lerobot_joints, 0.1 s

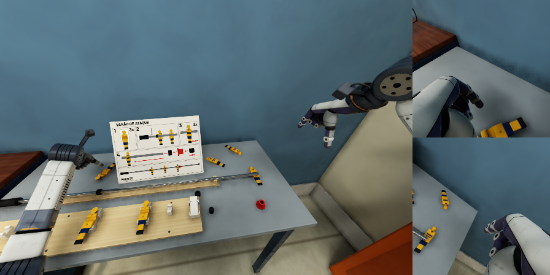R joints 53 74 -12 113 77 -100 26, 468 -414 323, 0 0 -100, 100 0 0, 72, tips 15 -12 123, 15 106 124, 6 44 75, -10 40 66, -21 39 60. L joints 37 34 -8 84 11 -80 72, 682 458 92, 39 -19 -90, -44 -90 0, 31, tips 15 -15 125, 15 -78 126, 7 -43 74, -10 -40 66, -21 -39 59. Torso joints 705. Base. Camera 137 -12 574, 81 -11 -57, -13 -99 0
{"right_j1.pos": 52.9, "right_j2.pos": 73.9, "right_j3.pos": -12.4, "right_j4.pos": 113.2, "right_j5.pos": 77.2, "right_j6.pos": -99.7, "right_j7.pos": 26.1, "right_grip.pos": 75, "right_thumb_x.pos": 15.1, "right_thumb_y.pos": -12.3, "right_thumb_z.pos": 123.0, "right_index_x.pos": 15.4, "right_index_y.pos": 105.5, "right_index_z.pos": 123.8, "right_middle_x.pos": 6.0, "right_middle_y.pos": 43.8, "right_middle_z.pos": 74.7, "right_ring_x.pos": -9.7, "right_ring_y.pos": 39.8, "right_ring_z.pos": 66.3, "right_little_x.pos": -21.5, "right_little_y.pos": 39.0, "right_little_z.pos": 59.9, "left_j1.pos": 36.5, "left_j2.pos": 33.9, "left_j3.pos": -7.7, "left_j4.pos": 83.7, "left_j5.pos": 11.0, "left_j6.pos": -80.0, "left_j7.pos": 71.6, "left_grip.pos": 32, "left_thumb_x.pos": 14.7, "left_thumb_y.pos": -14.6, "left_thumb_z.pos": 124.9, "left_index_x.pos": 15.2, "left_index_y.pos": -78.3, "left_index_z.pos": 125.6, "left_middle_x.pos": 6.5, "left_middle_y.pos": -43.3, "left_middle_z.pos": 73.9, "left_ring_x.pos": -9.7, "left_ring_y.pos": -40.1, "left_ring_z.pos": 65.8, "left_little_x.pos": -21.5, "left_little_y.pos": -38.8, "left_little_z.pos": 59.5, "t1.pos": 705.2, "forward.pos": 0.0, "left.pos": 0.0, "turn_left.pos": 0.0}

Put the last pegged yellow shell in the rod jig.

{"right_j1.pos": 52.8, "right_j2.pos": 74.0, "right_j3.pos": -12.3, "right_j4.pos": 113.3, "right_j5.pos": 77.3, "right_j6.pos": -99.7, "right_j7.pos": 26.1, "right_grip.pos": 75, "right_thumb_x.pos": 14.9, "right_thumb_y.pos": -11.9, "right_thumb_z.pos": 123.1, "right_index_x.pos": 15.6, "right_index_y.pos": 105.6, "right_index_z.pos": 124.2, "right_middle_x.pos": 6.0, "right_middle_y.pos": 44.0, "right_middle_z.pos": 74.7, "right_ring_x.pos": -9.8, "right_ring_y.pos": 39.8, "right_ring_z.pos": 66.1, "right_little_x.pos": -21.3, "right_little_y.pos": 39.0, "right_little_z.pos": 59.8, "left_j1.pos": 34.7, "left_j2.pos": 33.0, "left_j3.pos": -7.9, "left_j4.pos": 82.4, "left_j5.pos": 9.8, "left_j6.pos": -77.1, "left_j7.pos": 72.5, "left_grip.pos": 32, "left_thumb_x.pos": 14.7, "left_thumb_y.pos": -14.7, "left_thumb_z.pos": 124.9, "left_index_x.pos": 15.2, "left_index_y.pos": -78.3, "left_index_z.pos": 125.6, "left_middle_x.pos": 6.5, "left_middle_y.pos": -43.3, "left_middle_z.pos": 74.0, "left_ring_x.pos": -9.7, "left_ring_y.pos": -40.1, "left_ring_z.pos": 65.1, "left_little_x.pos": -21.1, "left_little_y.pos": -38.8, "left_little_z.pos": 58.9, "t1.pos": 705.3, "forward.pos": 0.0, "left.pos": 0.1, "turn_left.pos": 0.0}
